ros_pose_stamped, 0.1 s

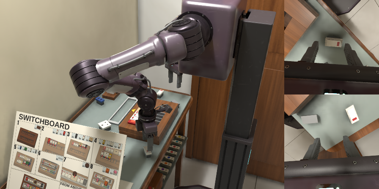R 255 -270 116, 0 0 -100, 86 -52 0, 53. L 218 167 80, 0 0 -100, -63 78 0, 60. Base. Camera -171 1081 935, 35 -77 -53, -91 -40 -1
right_pose: {position: {x: 0.2547, y: -0.2704, z: 0.1164}, orientation: {x: -0.871, y: -0.491, z: 0.002, w: 0.001}}
right_gripper: {position: 0.0527}
left_pose: {position: {x: 0.2184, y: 0.1674, z: 0.0797}, orientation: {x: 0.335, y: -0.942, z: 0.001, w: 0.001}}
left_gripper: {position: 0.0598}
base: {forward: 0.0000, left: 0.0000, turn_left: 0.000}

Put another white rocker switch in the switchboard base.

right_pose: {position: {x: 0.2550, y: -0.2709, z: 0.1160}, orientation: {x: -0.871, y: -0.491, z: 0.001, w: 0.002}}
left_pose: {position: {x: 0.2173, y: 0.1726, z: 0.0750}, orientation: {x: 0.326, y: -0.945, z: 0.001, w: 0.001}}
